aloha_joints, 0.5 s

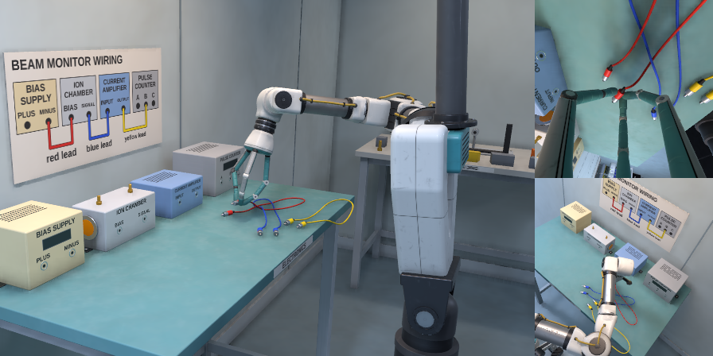R joints 86 72 -76 112 100 -78 -124, 569 -315 53, 12 34 -93, -95 30 -2, 5, tips 0 -20 198, 1 2 198, -6 1 200. Torso joints 281. Base. Camera -110 1046 525, 39 -88 -26, -91 -42 4
[1.505, 1.263, -1.322, 1.959, 1.747, -1.357, -2.163, 0.03, 0.000, -0.020, 0.198, 0.001, 0.002, 0.198, -0.006, 0.001, 0.200, 0.281, 0.000, 0.000, 0.000]

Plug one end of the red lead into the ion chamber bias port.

[1.513, 1.253, -1.319, 1.981, 1.731, -1.354, -2.085, 0.13, 0.000, -0.002, 0.192, -0.022, -0.012, 0.186, 0.023, -0.013, 0.185, 0.281, 0.000, 0.000, 0.000]
